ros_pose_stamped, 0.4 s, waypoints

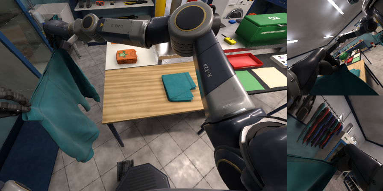R 630 238 1337, 33 56 -76, 39 66 64, 0, tips 14 41 125, 22 52 126, 4 52 126, -12 47 122, -27 49 109. L 314 251 1336, 19 -72 -66, -16 64 -75, 0, tips 14 -40 125, 22 -52 126, 3 -50 126, -12 -46 122, -28 -49 109. Base. Camera 91 -28 1603, 59 -12 -80, -22 -98 -1
right_pose: {position: {x: 0.6302, y: 0.2380, z: 1.3370}, orientation: {x: 0.246, y: 0.906, z: 0.331, w: 0.090}}
right_gripper: {position: 0.0000}
right_thumb: {thumb_x: 0.0144, thumb_y: 0.0410, thumb_z: 0.1250}
right_index: {index_x: 0.0216, index_y: 0.0517, index_z: 0.1261}
right_middle: {middle_x: 0.0036, middle_y: 0.0516, middle_z: 0.1262}
right_ring: {ring_x: -0.0125, ring_y: 0.0472, ring_z: 0.1220}
right_little: {little_x: -0.0271, little_y: 0.0490, little_z: 0.1094}
left_pose: {position: {x: 0.3144, y: 0.2511, z: 1.3362}, orientation: {x: -0.115, y: 0.905, z: -0.406, w: 0.056}}
left_gripper: {position: 0.0000}
left_thumb: {thumb_x: 0.0140, thumb_y: -0.0404, thumb_z: 0.1254}
left_index: {index_x: 0.0216, index_y: -0.0521, index_z: 0.1262}
left_middle: {middle_x: 0.0029, middle_y: -0.0501, middle_z: 0.1259}
left_ring: {ring_x: -0.0122, ring_y: -0.0465, ring_z: 0.1216}
left_little: {little_x: -0.0276, little_y: -0.0487, little_z: 0.1094}
base: {forward: 0.0000, left: 0.0000, turn_left: 0.000}

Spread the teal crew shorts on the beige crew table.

right_pose: {position: {x: 0.6246, y: 0.2597, z: 1.3370}, orientation: {x: 0.243, y: 0.907, z: 0.332, w: 0.090}}
right_thumb: {thumb_x: 0.0193, thumb_y: 0.0746, thumb_z: 0.1081}
right_index: {index_x: 0.0189, index_y: 0.0303, index_z: 0.1160}
right_middle: {middle_x: 0.0048, middle_y: 0.0408, middle_z: 0.1206}
right_little: {little_x: -0.0275, little_y: 0.0493, little_z: 0.1094}
left_pose: {position: {x: 0.3081, y: 0.2640, z: 1.3367}, orientation: {x: -0.121, y: 0.902, z: -0.410, w: 0.057}}
left_thumb: {thumb_x: 0.0189, thumb_y: -0.0753, thumb_z: 0.1082}
left_index: {index_x: 0.0190, index_y: -0.0317, index_z: 0.1166}
left_middle: {middle_x: 0.0047, middle_y: -0.0412, middle_z: 0.1213}
left_ring: {ring_x: -0.0122, ring_y: -0.0472, ring_z: 0.1217}
left_little: {little_x: -0.0271, little_y: -0.0494, little_z: 0.1093}
base: {forward: 0.0001, left: 0.0002, turn_left: 0.000}
